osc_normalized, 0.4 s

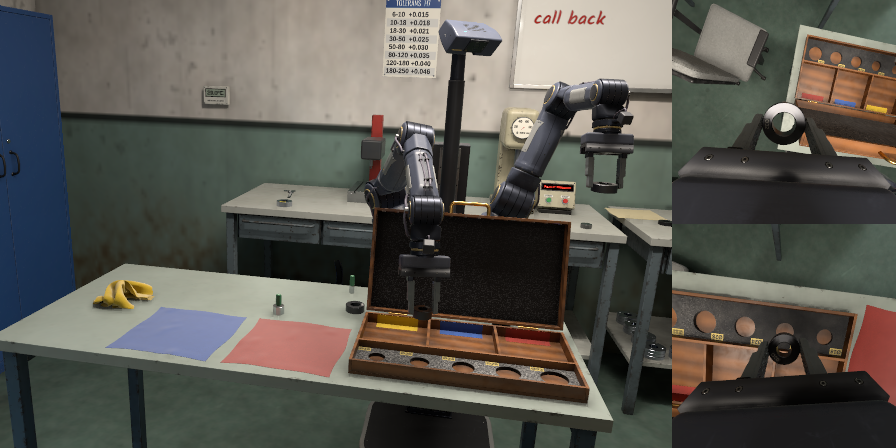R 651 -43 147, 25 5 -97, 21 -98 1, 43. L 402 372 423, 26 2 -97, 9 -100 0, 60. Base. Camera 1861 -28 636, -95 -18 -24, -19 98 3

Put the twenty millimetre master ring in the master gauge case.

[0.063, 0.012, -0.315, 0.000, 0.000, 0.000, 0.39, 0.000, 0.000, 0.000, 0.000, 0.000, 0.000, 0.10, 0.000, 0.000, 0.000]
